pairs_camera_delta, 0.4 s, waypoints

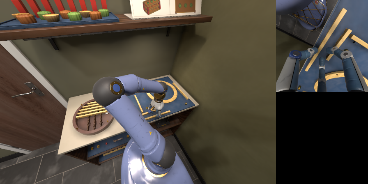R 134 158 703, 1 72 69, -32 -66 68, 26, tips 0 -22 146, 18 11 147, -18 10 147. Base. Camera 1531, 0 -69 -73

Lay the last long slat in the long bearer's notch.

position x=+7 y=+23 z=+23 rotation rx=+0.0 ry=+0.4 rz=-0.3 grip=+1 thumb thumb_x=+0 thumb_y=+0 thumb_z=+0 index index_x=+0 index_y=+0 index_z=+0 middle middle_x=+0 middle_y=+0 middle_z=+0 | base forward=+0 left=+0 turn_left=+0.0
